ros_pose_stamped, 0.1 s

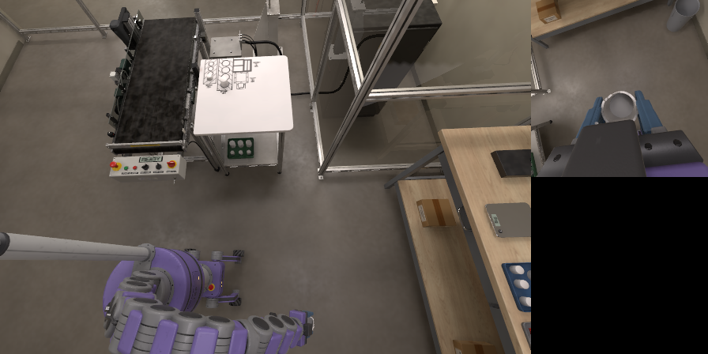R 660 -86 230, 50 -4 -87, -7 -100 1, 51. Base. Camera 524 129 1223, -4 35 -93, 100 3 -4
pose: {position: {x: 0.6597, y: -0.0860, z: 0.2298}, orientation: {x: 0.965, y: -0.034, z: 0.259, w: 0.012}}
gripper: {position: 0.0505}
base: {forward: 0.0000, left: 0.0000, turn_left: 0.000}

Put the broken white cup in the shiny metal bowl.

pose: {position: {x: 0.6595, y: -0.0863, z: 0.2299}, orientation: {x: 0.965, y: -0.034, z: 0.259, w: 0.012}}
gripper: {position: 0.0447}
base: {forward: 0.0603, left: -0.0272, turn_left: -0.011}
